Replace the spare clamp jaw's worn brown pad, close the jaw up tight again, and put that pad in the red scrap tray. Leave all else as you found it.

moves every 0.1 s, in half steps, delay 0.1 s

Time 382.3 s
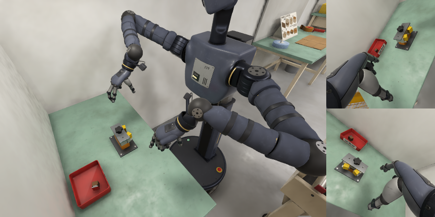C543 R448627414500600500418500443096t516487623i524605625m506606625r490540566l479539560e453563507 L501633342500600499600500505071t515512623i515395624m507457574r490460566l478461559e596597306

hold
hold
hold
hold
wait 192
done
